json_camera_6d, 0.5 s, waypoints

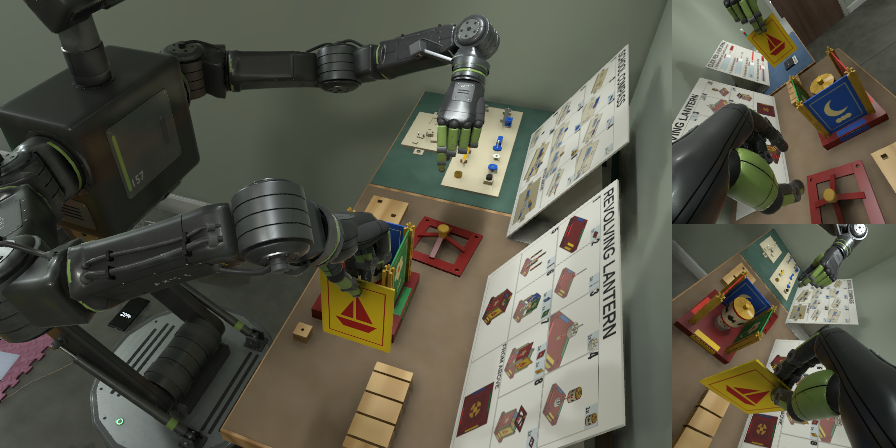R 26 73 677, 29 74 60, 38 -67 64, 0, tips 15 40 124, 23 53 126, 7 54 125, -10 43 56, -22 42 51. L 197 -117 987, -4 87 49, 31 -45 84, 22, tips 15 -21 124, 15 -73 125, 7 -43 74, -10 -40 66, -22 -39 59. Base. Camera 1540, -2 -76 -65
{"right": {"position": [0.026, 0.073, 0.677], "rotation": [-0.880, -0.045, 0.472, 0.378, -0.667, 0.642], "gripper": 0.000, "thumb": [0.015, 0.040, 0.124], "index": [0.023, 0.053, 0.126], "middle": [0.007, 0.054, 0.125], "ring": [-0.010, 0.043, 0.056], "little": [-0.022, 0.042, 0.051]}, "left": {"position": [0.197, -0.117, 0.987], "rotation": [-0.949, -0.188, 0.252, 0.312, -0.452, 0.836], "gripper": 0.022, "thumb": [0.015, -0.021, 0.124], "index": [0.015, -0.073, 0.125], "middle": [0.007, -0.043, 0.074], "ring": [-0.010, -0.040, 0.066], "little": [-0.022, -0.039, 0.059]}, "base": [0.000, 0.000, 0.000]}

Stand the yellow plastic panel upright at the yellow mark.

{"right": {"position": [0.025, -0.034, 0.750], "rotation": [-0.881, -0.046, 0.471, 0.378, -0.668, 0.641], "gripper": 0.000, "thumb": [0.015, 0.051, 0.121], "index": [0.022, 0.048, 0.123], "middle": [0.006, 0.048, 0.123], "ring": [-0.010, 0.043, 0.056], "little": [-0.021, 0.041, 0.051]}, "left": {"position": [0.197, -0.117, 0.988], "rotation": [-0.949, -0.188, 0.253, 0.312, -0.452, 0.836], "gripper": 0.022, "thumb": [0.015, -0.021, 0.124], "index": [0.015, -0.073, 0.125], "middle": [0.007, -0.043, 0.074], "ring": [-0.010, -0.040, 0.066], "little": [-0.021, -0.039, 0.060]}, "base": [0.000, 0.000, 0.000]}
